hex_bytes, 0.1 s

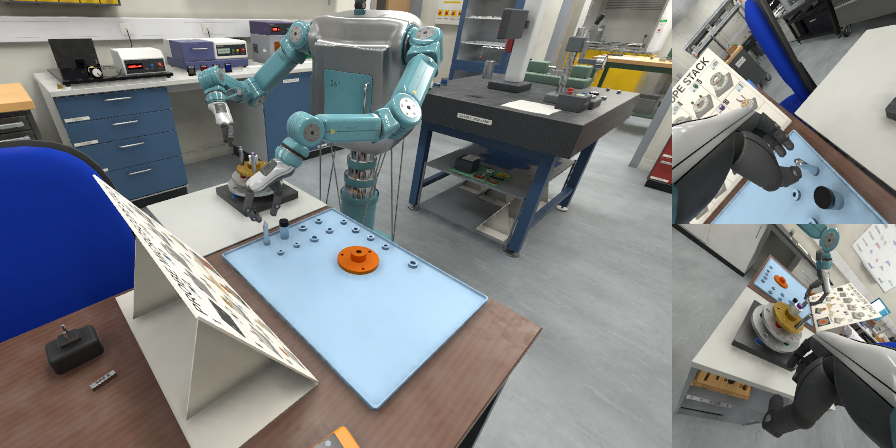R -354 400 1126, 1 100 0, 39 0 -92, 30, tips 16 16 107, 16 78 108, 6 44 74. L -158 419 704, 0 100 0, 84 0 54, 25, tips 15 -27 124, 24 -67 126, 7 -67 125. Base. Camera 514, 2 53 85, 100 -3 0

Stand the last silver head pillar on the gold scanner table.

800800800800800800B068008008008008008008008008008087F5838800800800BD9800800800800800800800800800800800800
